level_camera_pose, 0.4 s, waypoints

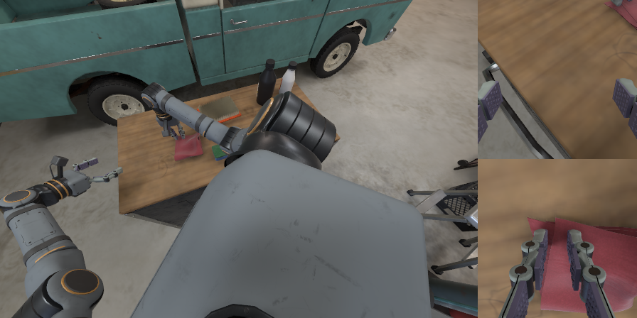R -279 609 446, 3 100 0, 99 -3 13, 20. L -494 550 266, 29 55 79, 94 -1 -34, 106. Camera 636, 0 88 47, 100 0 0
R430652361503600500599497513020 L376638316529555579594499466106

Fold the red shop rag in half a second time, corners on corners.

R431641363495600503599505511049 L377638317529555578594498466106
